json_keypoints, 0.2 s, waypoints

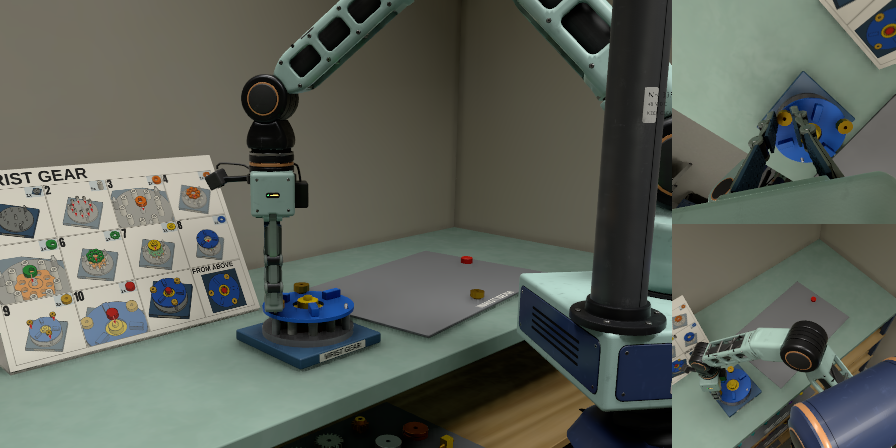R 275 464 93, 0 0 -100, 100 -1 0, 24. Base. Camera -691 492 386, 97 -12 -19, -12 -99 0
{"arm": {"points": [275.4, 463.9, 212.5, 252.8, 464.5, 92.6, 297.2, 464.1, 92.5]}, "base": [0.0, 0.0, 0.000]}

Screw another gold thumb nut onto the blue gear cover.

{"arm": {"points": [276.3, 463.7, 210.5, 257.3, 471.1, 90.6, 294.7, 457.3, 90.5]}, "base": [-0.2, 0.0, 0.000]}
